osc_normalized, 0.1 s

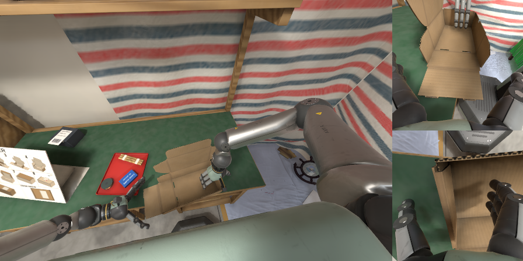R 357 -152 779, -1 2 -100, -15 99 2, 126, tips 0 -90 137, 23 64 147, 0 64 147, -23 64 147. L 309 188 802, 17 -94 -31, -98 -18 0, 126, tips 0 102 125, 23 -102 129, 0 -100 130, -23 -101 129. Base. Head -10 50. Camera 129 -12 1489, 63 -11 -77, -17 -99 0

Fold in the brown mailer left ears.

[0.009, 0.011, -0.017, -0.029, -0.008, -0.006, -1.00, 0.000, 0.000, 0.000, 0.000, 0.000, 0.000, 0.000, 0.000, 0.000, 0.000, 0.000, 0.000, 0.019, -0.039, -0.019, -0.003, 0.001, -0.014, -1.00, 0.000, 0.000, 0.000, 0.000, 0.000, 0.000, 0.000, 0.000, 0.000, 0.000, 0.000, 0.000, 0.000, 0.000, 0.000, 0.000, 0.000]
